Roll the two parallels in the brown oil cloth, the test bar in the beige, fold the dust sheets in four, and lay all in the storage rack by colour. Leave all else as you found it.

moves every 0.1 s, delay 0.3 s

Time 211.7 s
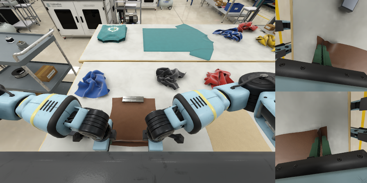C552 R514636279500600500498500400008e587564298 L466635280501600500502500600002e391564289 E500552

R499493503 L500493504
R500488505 L499489505
R501487505 L499488504
R501490503 L499490503
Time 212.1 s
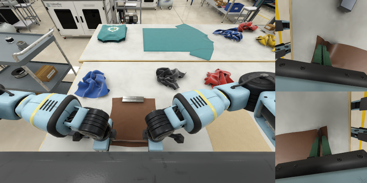C552 R514635280500600500498500400008e587563297 L466635281501600500502500600002e391564289 E500552

R500495502
hold
R500500500 L500500500
hold
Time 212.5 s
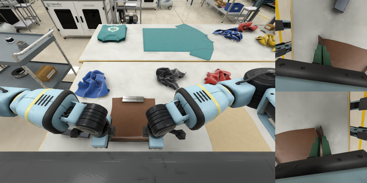C552 R514630281500600500498500400008e588560298 L465630283501600500501500600002e390561290 E500552

R500499501 L501499501
R500495504 L501495504
R500490509 L501489509
R500484515501500500500 L501481515501500501500
R500479520502500500500 L502476521502500501500
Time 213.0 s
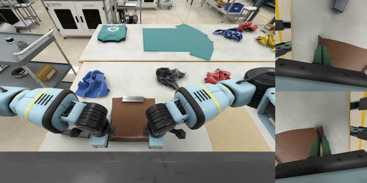C552 R514629282500600501498501400008e588559298 L466629283501600500502500600002e390560290 E500552

R500477523502500500500 L503475525502500500500
R501479525503500500500 L502478526502500500500
R501482528503500500500 L500482527503500500500
R500484530504500499500e501485501 L499485529504500500500e500487501
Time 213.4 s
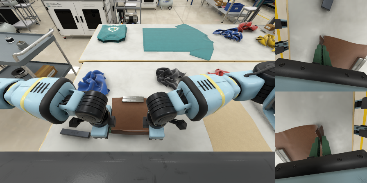C552 R514621290500600503498503400008e590553298 L466620292500600502502498600002e390554291 E500552

R500485532505500499500e500485501 L499486532505500500500e500487501
R500485533505500500500e500487501 L499486533506500500500e501489502
R500487534505500500500 L499488533506500500500e501492502
R500489534506500500500 L499490534505500500500e502493502
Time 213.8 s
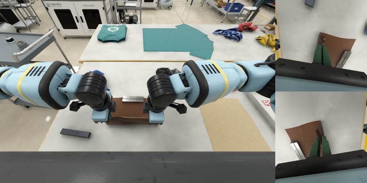C552 R515613303500600509498509400008e591547299 L466612305500600508502492600002e390549292 E500552

R501491535506500500500 L500491536506500500500
R502495536505500500500 L501494535506500500500
R501498536506500500500 L501496535506500500500
R500500535507500500500 L501499535506500500500
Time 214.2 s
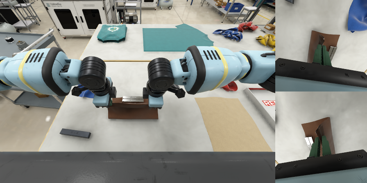C552 R515608318500599516498516401008e590543299 L466607319500599516502484599002e392545293 E500552

R500503536507500500500 L501503535507500499500
R501505537507500500500e494501502 L500505536508500499500
R502507537507500500500e493502502 L500509536508500500500
R501508536508500500500e493505502 L500512536508500500500
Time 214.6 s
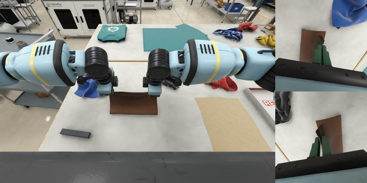C552 R515608334500597525498525403008e588544299 L467607335500597524501476597002e395546295 E500552

R500512534508500500500e492508502 L501513535507500500500
R500513533507500500500e491508502 L501513534507500500500
R501513532507500500500e491509502 L501513533507500500500
R501516530507500500500e491511502 L500514531507500500500
